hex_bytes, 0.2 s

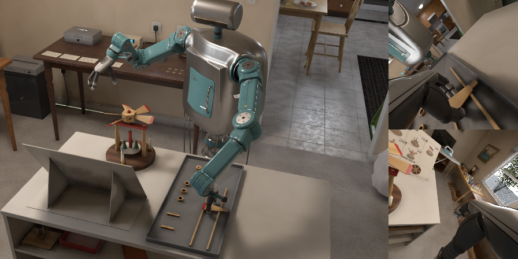R -381 927 1864, 0 100 0, -83 0 -56, 96, tips 15 -12 123, 21 106 124, 4 106 125. L 127 1135 1272, 0 100 1, -30 1 -95, 34, tips 15 -22 124, 21 -69 125, 4 -71 125. Base. Camera 1157, 3 53 85, 100 -6 0

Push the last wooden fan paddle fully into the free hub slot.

800800800800800800000800800800800800800800800800800800800800800800AA98007DA80280D7E3802800821803800800800
